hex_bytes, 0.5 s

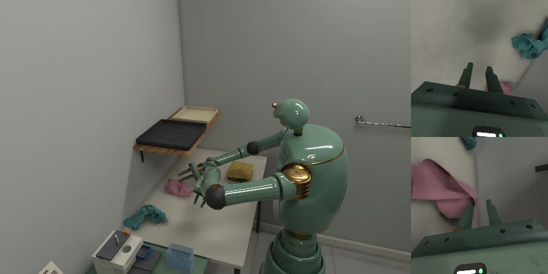R -185 926 1351, -93 30 -22, -30 -95 -4, 30. L -65 905 1071, -36 93 11, -88 -38 28, 30. Base. Camera 1010, -1 43 90, 100 3 0

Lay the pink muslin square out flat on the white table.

83D7ED8627E78B977EB91800800800800800800BA2800800800
